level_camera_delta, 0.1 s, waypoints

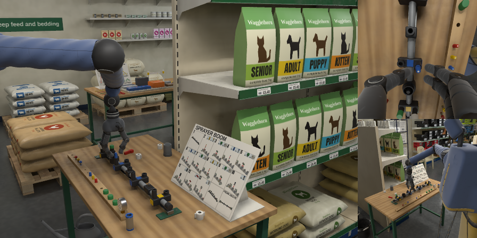R -326 611 1546, 0 100 0, -84 0 -54, 32, tips 0 -28 177, 15 27 178, -15 26 178. Base. Camera 1584, 0 28 96, 100 1 0

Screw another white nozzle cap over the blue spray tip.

R499491500500499501506t500497500i500503500m500503500 B500500501
